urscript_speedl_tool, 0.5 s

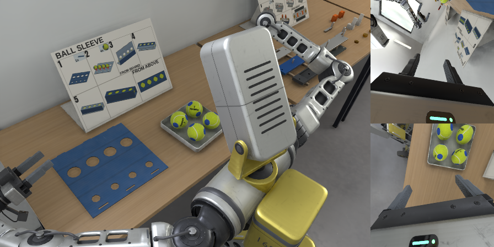R 250 706 961, -22 95 -22, -93 -14 34, 110. L -345 729 571, 66 -23 72, -64 34 69, 60. Base. Camera 899, 4 70 71, 100 -6 0

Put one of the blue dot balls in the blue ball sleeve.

speedl(in_tool([0.089, 0.084, 0.140, 0.12, 0.10, 0.44]), a=5) # right
rq_move(0) # right
speedl(in_tool([0.000, 0.000, 0.000, 0.00, 0.00, 0.00]), a=5) # left
rq_move(116) # left
set_base([0.000, 0.000, 0.000])
